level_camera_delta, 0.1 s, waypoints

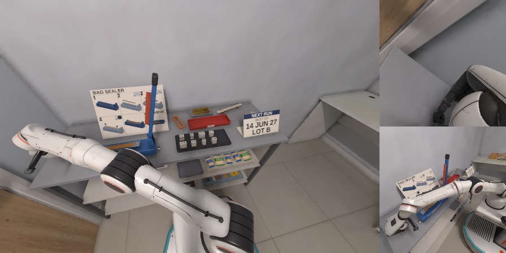R -692 604 392, 4 94 34, -99 0 11, 11, tips 21 43 177, 22 87 178, 10 64 89, -14 61 80, -31 60 72. Base. Camera 1425, 0 69 72, 100 0 0

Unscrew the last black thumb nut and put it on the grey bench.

R500500500500501500502t500499500i500501500m500500500r500500500l501499501 B500500499
